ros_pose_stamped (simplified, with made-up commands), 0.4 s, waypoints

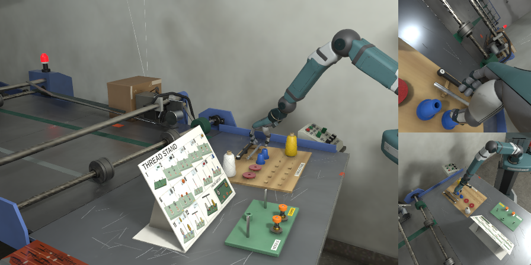R 424 -542 97, -5 -13 -99, 66 -75 6, 37, tips 15 21 124, 24 73 125, 6 73 125. Base. Camera 1010 1162 757, -17 -93 -32, -98 18 -2
pose: {position: {x: 0.4240, y: -0.5419, z: 0.0974}, orientation: {x: 0.934, y: 0.351, z: -0.045, w: 0.051}}
gripper: {position: 0.0373}
thumb: {thumb_x: 0.0148, thumb_y: 0.0206, thumb_z: 0.1238}
index: {index_x: 0.0237, index_y: 0.0729, index_z: 0.1253}
middle: {middle_x: 0.0062, middle_y: 0.0729, middle_z: 0.1249}
base: {forward: 0.0000, left: 0.0000, turn_left: 0.000}

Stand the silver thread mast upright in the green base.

pose: {position: {x: 0.4045, y: -0.6442, z: 0.0781}, orientation: {x: 0.928, y: 0.358, z: -0.087, w: 0.061}}
gripper: {position: 0.0374}
thumb: {thumb_x: 0.0149, thumb_y: 0.0207, thumb_z: 0.1238}
index: {index_x: 0.0245, index_y: 0.0732, index_z: 0.1254}
middle: {middle_x: 0.0062, middle_y: 0.0728, middle_z: 0.1250}
